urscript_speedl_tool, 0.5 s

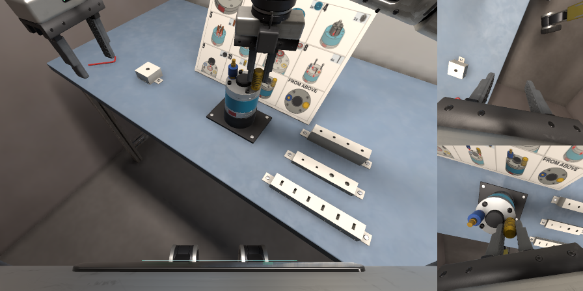R 86 274 358, 0 100 0, 99 0 -14, 22. L -239 227 340, 0 100 0, -44 0 -90, 59. Base. Head 0 57. Camera 439, 0 84 54, 100 0 0

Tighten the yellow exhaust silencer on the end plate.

speedl(in_tool([0.000, 0.000, 0.000, 0.01, 0.00, 1.50]), a=5) # right
rq_move(215) # right
speedl(in_tool([0.000, 0.000, 0.000, 0.00, 0.00, 0.00]), a=5) # left
rq_move(117) # left
set_base([0.000, 0.000, 0.000])
set_head([0.00, 0.00])
